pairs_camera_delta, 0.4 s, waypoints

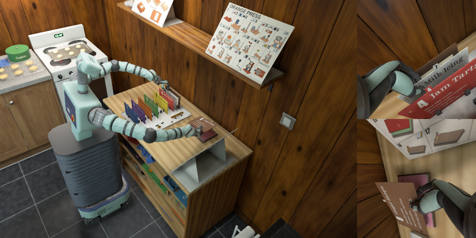R 162 69 1915, 40 -53 75, 20 85 49, 0, tips 13 35 103, 21 43 103, 2 43 104. L -101 -237 2207, 18 82 54, -78 45 -43, 10, tips 13 -28 104, 17 -50 105, 3 -51 105. Base. Camera 1391, 3 -76 -65

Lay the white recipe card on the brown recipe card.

R: position x=-1 y=-2 z=-1 rotation rx=+1.4 ry=-4.6 rz=+3.6 thumb thumb_x=+1 thumb_y=+22 thumb_z=-11 index index_x=-4 index_y=-11 index_z=-6 middle middle_x=+1 middle_y=-8 middle_z=-4 | L: position x=+0 y=+0 z=+0 grip=+1 thumb thumb_x=+0 thumb_y=+0 thumb_z=+0 middle middle_x=-1 middle_y=+0 middle_z=+0 | base forward=+0 left=+0 turn_left=+0.0
